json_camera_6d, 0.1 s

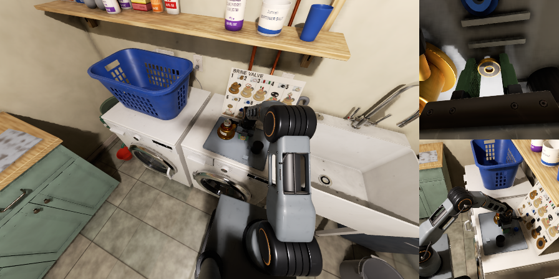R 203 -18 841, 0 58 81, 94 28 -20, 31. Base. Camera 698, 0 -58 -81
{"arm": {"position": [0.203, -0.018, 0.841], "rotation": [0.347, -0.762, 0.547, 0.938, 0.283, -0.202], "gripper": 0.031}, "base": [0.000, 0.000, 0.000]}

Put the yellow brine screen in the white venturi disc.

{"arm": {"position": [0.193, -0.042, 0.814], "rotation": [0.313, -0.772, 0.554, 0.950, 0.255, -0.182], "gripper": 0.028}, "base": [0.000, 0.000, 0.000]}
